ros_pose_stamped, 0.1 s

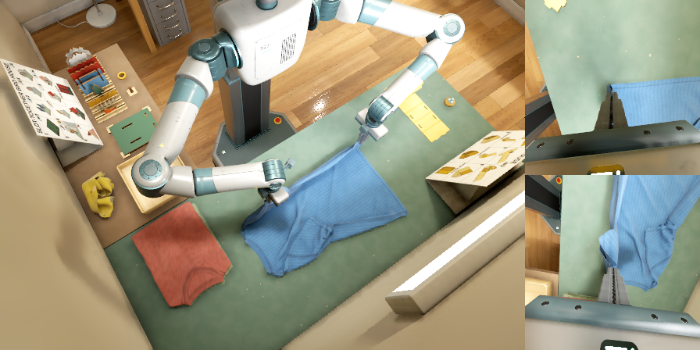R 504 -273 223, -1 0 -100, 100 5 -1, 2. L 470 222 97, 0 0 -100, 100 5 0, 3. Base. Camera 796 -509 1452, -29 20 -94, 55 84 1
right_pose: {position: {x: 0.5036, y: -0.2732, z: 0.2232}, orientation: {x: -0.689, y: -0.725, z: 0.001, w: 0.003}}
right_gripper: {position: 0.0023}
left_pose: {position: {x: 0.4701, y: 0.2216, z: 0.0966}, orientation: {x: -0.691, y: -0.723, z: 0.000, w: 0.001}}
left_gripper: {position: 0.0029}
base: {forward: 0.0000, left: 0.0000, turn_left: 0.000}

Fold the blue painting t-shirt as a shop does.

right_pose: {position: {x: 0.5289, y: -0.2624, z: 0.2142}, orientation: {x: -0.689, y: -0.725, z: 0.000, w: 0.002}}
right_gripper: {position: 0.0005}
left_pose: {position: {x: 0.4821, y: 0.2231, z: 0.0928}, orientation: {x: -0.690, y: -0.724, z: 0.000, w: 0.001}}
left_gripper: {position: 0.0027}
base: {forward: -0.0002, left: -0.0001, turn_left: 0.000}
